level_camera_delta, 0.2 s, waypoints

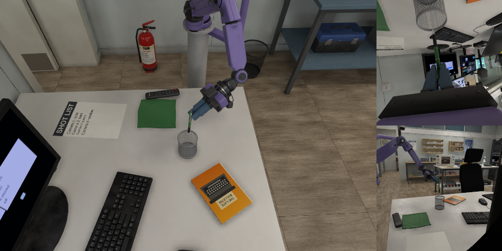R 23 700 591, -76 43 -49, 54 0 -84, 11. Camera 924, 0 79 61, 100 -1 0

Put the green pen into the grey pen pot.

R499513499502500497498
